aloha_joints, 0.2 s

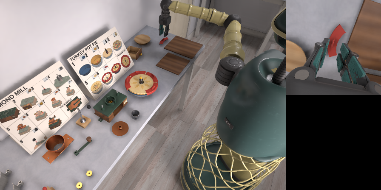R joints 89 132 99 98 -89 -97 112, 118 -947 945, 0 0 -100, -55 83 0, 31. Torso joints 563. Base. Camera 783 335 1822, -23 -62 -75, -94 35 0
[1.554, 2.312, 1.725, 1.710, -1.552, -1.699, 1.956, 0.28, 0.563, 0.000, 0.000, 0.000]

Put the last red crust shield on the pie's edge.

[1.578, 2.311, 1.678, 1.705, -1.570, -1.673, 1.949, 0.23, 0.566, 0.000, 0.000, 0.000]
